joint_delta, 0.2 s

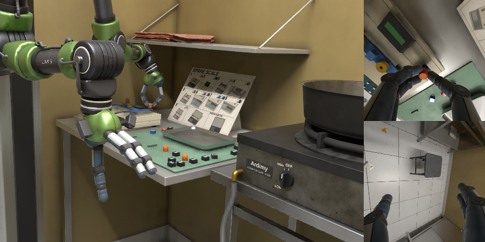R joints 35 -22 118 0 -100 0, 336 -397 148, 48 -34 -81, 66 -47 59, 126, tips 0 -75 146, 12 74 147, -12 74 147. L joints 81 13 76 35 -84 97, 204 681 108, -9 -1 -100, 100 1 -9, 9, tips 0 14 145, 12 -12 146, -12 -12 146. Torso joints 843. Base. Camera 498 -1076 423, -8 97 -21, 99 9 5

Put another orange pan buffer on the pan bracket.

Rt500500500i500500500m500500500 L499498493499511494491t500491497i500506498m500509496 B500500500
